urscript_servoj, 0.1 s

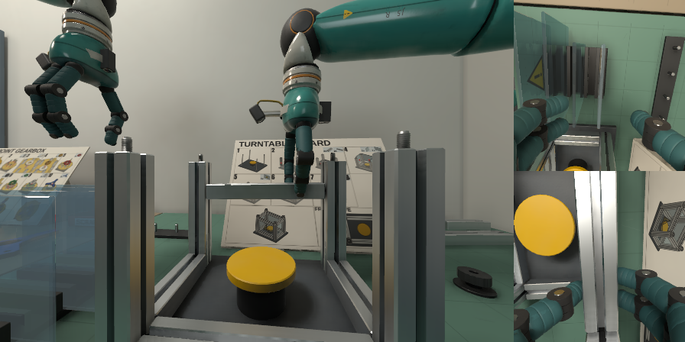R joints 117 47 -70 97 -78 95 -103, 474 -31 149, 1 3 -100, 100 1 1, 23, tips 0 -20 145, 12 20 146, -12 20 147. L joints 139 90 -95 105 -64 98 43, 448 315 236, 0 0 -100, 100 1 0, 56, tips 0 37 145, 12 -35 146, -12 -36 147. Torso joints 418. Base. Head 6 0. Camera 191 9 172, 100 10 0, 10 -100 0
servoj([2.0419, 0.8129, -1.2207, 1.6968, -1.3660, 1.6499, -1.7989]) # right
rq_move(208) # right
set_thumb([0.000, -0.020, 0.145]) # right
set_index([0.012, 0.020, 0.146]) # right
set_middle([-0.012, 0.020, 0.147]) # right
servoj([2.4244, 1.5789, -1.6607, 1.8261, -1.1195, 1.7093, 0.7477]) # left
rq_move(143) # left
set_thumb([0.000, 0.037, 0.145]) # left
set_index([0.012, -0.035, 0.146]) # left
set_middle([-0.012, -0.036, 0.147]) # left
set_torso([0.418])
set_base([0.000, 0.000, 0.0000])
set_head([0.0974, 0.0018])

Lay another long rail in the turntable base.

servoj([2.0322, 0.8133, -1.2230, 1.7032, -1.3744, 1.6411, -1.7978]) # right
rq_move(238) # right
set_thumb([0.000, 0.010, 0.130]) # right
set_index([0.012, -0.007, 0.133]) # right
set_middle([-0.012, -0.007, 0.135]) # right
rq_move(142) # left
set_middle([-0.012, -0.035, 0.147]) # left
set_base([0.000, 0.000, 0.0002])
